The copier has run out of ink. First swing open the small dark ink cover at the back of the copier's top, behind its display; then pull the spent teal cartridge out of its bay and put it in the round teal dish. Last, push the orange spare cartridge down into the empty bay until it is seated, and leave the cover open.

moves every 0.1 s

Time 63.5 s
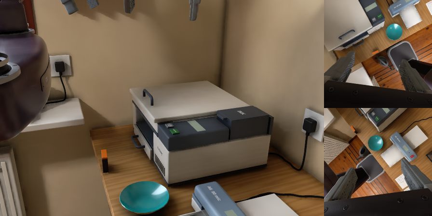C521 R495507381498592540598510483094e445414336 L444512468538592494467507406094e408414419

hold
R500502499 L500502499
R500508499e500509500 L500508499e500509500
R500517500e500518500 L500517500e500518500
R500523500e501523500 L500523500e500523501
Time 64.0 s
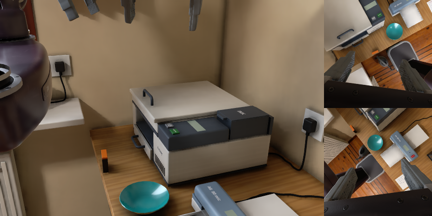C521 R495513381498592540598510483094e445418336 L444517468538592494467507406094e408418420

R500526500e502522501 L500525500e501522503
R500525499e502522501 L500525499e501521503
R500522499e500521500 L500522499e500521500
R500519500e499521500 L500519500e500521499
R499518500e498521499 L499517500e499521497
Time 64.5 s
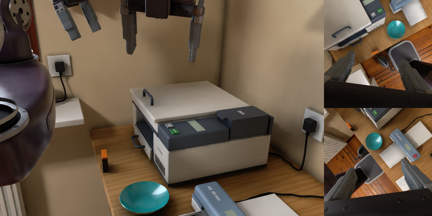C521 R495525381498592540598510483094e446429336 L444529468538592494467507406094e408429421

R499513499e496519498 L499513499e499520495
R500505499
hold
hold
hold
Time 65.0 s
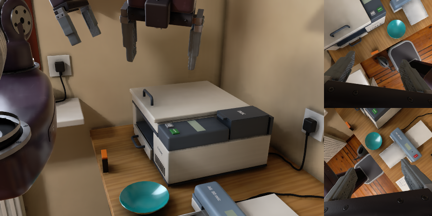C521 R495527381498592540598510483094e445434336 L443532468538592494467507406094e408434419

L500500500
L504502500501501499460
L517508499503506496460
L532514498506511492461
L544519498508515489500
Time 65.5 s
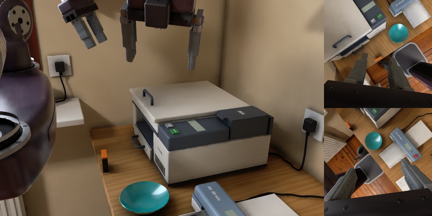C521 R495527380498592540598510483094e445434336 L450535467542590495459513410044e409435424

L550521498509516487500
L551522497510516487500
L551522497511516488500
L551522497512514489500e528518525
Re500500500 L551522498512512490500e529523519
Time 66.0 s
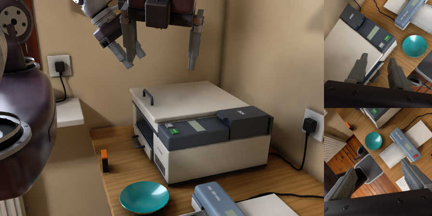C521 R495527381498592540598509483094e445434336 L480549466558581496440540431044e421442439

L550522499513510492500
L550521498514508494500
L550521498515505497500
L550520499515504498500
L549521500515503498500
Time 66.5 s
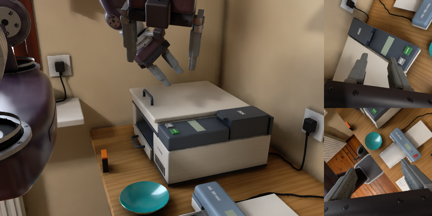C521 R496527381498592540598509483094e445434336 L507562467563577508435558452044e436457441

L549522501515502499500
L547524503514502499500
L545526505513503498500
L541529508511504498500
L536529510509504498500
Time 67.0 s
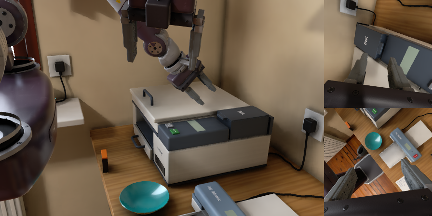C521 R496527381498592540598509483094e445434336 L531577470564574521433567470044e447483438

L530525510507504497500
L521517508505503498500
L510508505
hold
L499498500501500498500
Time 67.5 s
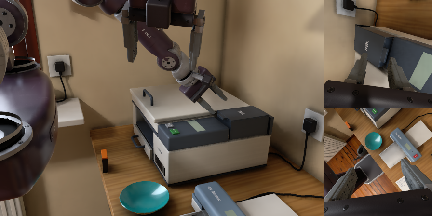C521 R496527381498592540598510483094e445434336 L538584473566571523433570476044e452496440

L499498500501500499500
hold
hold
L505511503500500499500
L509521505501500498500
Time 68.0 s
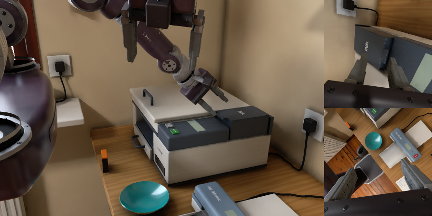C521 R496527381498592540598510483094e445434336 L540587474567570524434571477044e452499440

L509522505501500497500
L507514503
L506507503501500497500
L505502502501500497500
L505500502
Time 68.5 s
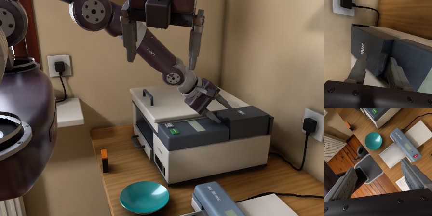C521 R496527381498592540598510483094e445434336 L543592475570567525436574478044e453510440

L506499502
L504493501
L502485501
L502478501
L501476500
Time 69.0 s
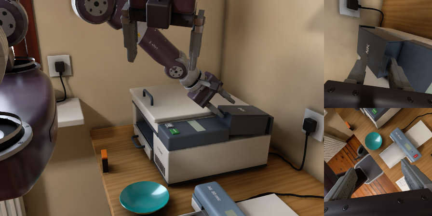C521 R496527381498592540598510483094e445434336 L546587476570567525437574478044e455506441

L503473501
L506470501
L509467503
L512466504
L517466506500500499500
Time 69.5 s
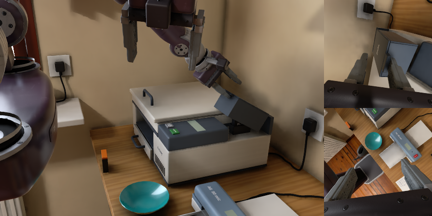C521 R496527381498592540598510483094e445434336 L551571478570567525437574478044e458491442

L520466506501500498500
L523468507502500496500
L525471508502500495500
L528475510502500495500
L531477510502500494500
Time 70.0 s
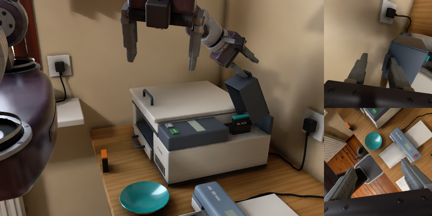C521 R496527381498592540598510483094e445434336 L565556483575561527442579480044e466484445

L532482511502500494500
L532487511502500494500
L530492511502500494500
L528495510502500494500
L523498508501500495500
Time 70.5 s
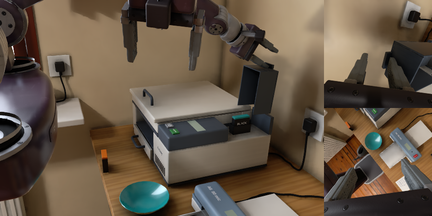C521 R496527380498592540598510483094e445434336 L580551488580553529450585482043e475489448

L518500507501501496500
L510501504
hold
L499500500
hold
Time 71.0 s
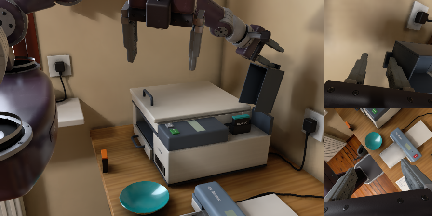C521 R496527380498592540598510483094e445434336 L585551490582550528453586484044e479492450

hold
L487492496499498500500
L474484492495496500500
L461482487487491499500
L455486484479485499500
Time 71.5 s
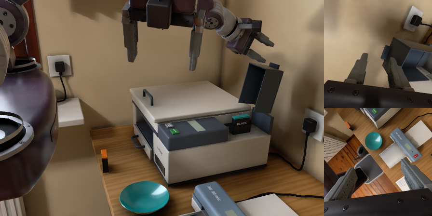C521 R496527381498592540598510483094e445434336 L576546487580552530455585473044e471486447

L456494484475481499500
L463504486475480499500
L475521491475480499500e491497494
L486535495475480499500
L492543498475479499500
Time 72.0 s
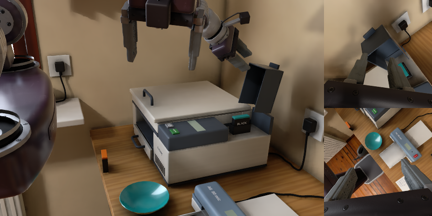C521 R496527381498592540598510483094e446433336 L560555481570565531479560422044e462481442

L493545498475479498500
Re500501500 L493544497476479498500e514517506
Re500501500 L492545497476479498500e517515507
Re500502500 L493545497477480497500e518515509
L494544498477480497500
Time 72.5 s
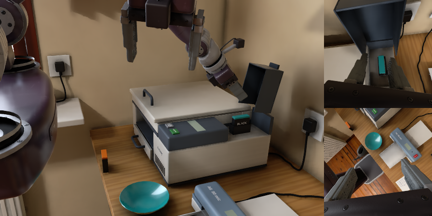C521 R496527381498592540598510483094e445434336 L556579480562574526516520403044e470490445

L495539497479482498500
L496531498483485498500
L497517498490492499500
hold
hold
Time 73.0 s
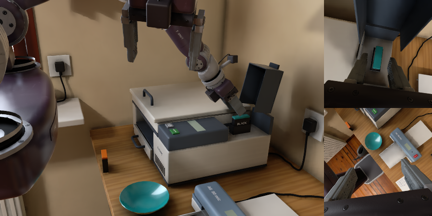C521 R496527381498592540598510483094e445434336 L555590479559578521533500406044e476495449

hold
hold
hold
hold
hold
hold
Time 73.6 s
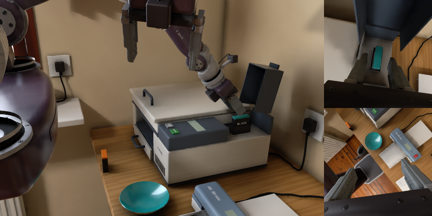C521 R496527381498592540598510483094e445434336 L555590479559578521533500406044e476495449

L504507500
L509516502
L512519503
L512516503
L507509502
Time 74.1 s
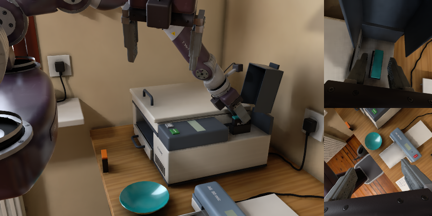C521 R496527381498592540598510483094e445434336 L560597481559578521533500406044e481502450

hold
hold
hold
L499500499
hold
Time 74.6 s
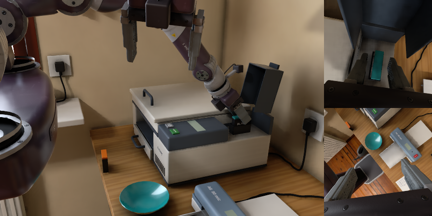C521 R496527381498592540598510483094e445434336 L561598481559578521533500406044e481503451

L499499499500500500460
L499499499500499500460
L499499499500500499471
hold
L498494500500500500500
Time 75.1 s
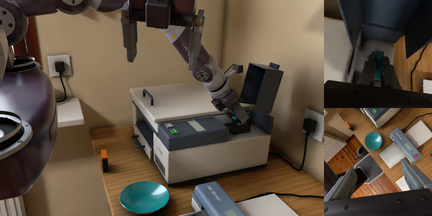C521 R496527381498592540598510483094e445434336 L561598481560578521533500406017e481503451

L498484500
L499475499
L498471499
L494470495500501500500
L486470490500504500500
